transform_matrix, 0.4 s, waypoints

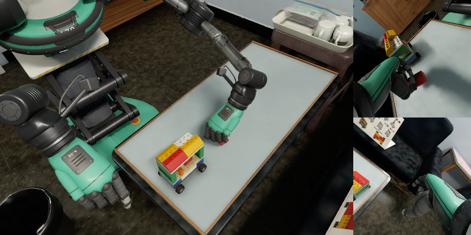R 577 -141 261, 0 0 -100, 99 17 0, 53, tips 15 0 124, 15 93 125, 6 44 74, -10 40 66, -21 39 60. L 542 212 64, 0 1 -100, 7 100 1, 0, tips 18 -38 106, 19 -54 108, 6 -44 68, -10 -41 60, -21 -40 55. Camera 837 -145 699, -54 38 -76, 65 76 -8
right matrix: -0.170 0.986 0.000 0.577 0.986 0.170 -0.002 -0.141 -0.002 0.000 -1.000 0.261; gripper: 0.053; thumb: 0.015 0.000 0.124; index: 0.015 0.093 0.125; middle: 0.006 0.044 0.074; ring: -0.010 0.040 0.066; little: -0.021 0.039 0.060
left matrix: -0.997 0.074 -0.002 0.542 0.074 0.997 0.005 0.212 0.002 0.005 -1.000 0.064; gripper: 0.000; thumb: 0.018 -0.038 0.106; index: 0.019 -0.054 0.108; middle: 0.006 -0.044 0.068; ring: -0.010 -0.041 0.060; little: -0.021 -0.040 0.055

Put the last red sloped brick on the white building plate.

right matrix: -0.170 0.986 0.001 0.577 0.986 0.170 -0.002 -0.141 -0.002 0.000 -1.000 0.261; index: 0.015 0.094 0.125; ring: -0.010 0.040 0.065; little: -0.021 0.039 0.059
left matrix: -0.965 -0.262 0.001 0.520 -0.262 0.965 -0.010 0.196 0.002 -0.010 -1.000 0.140; gripper: 0.001; thumb: 0.018 -0.040 0.104; index: 0.019 -0.053 0.107
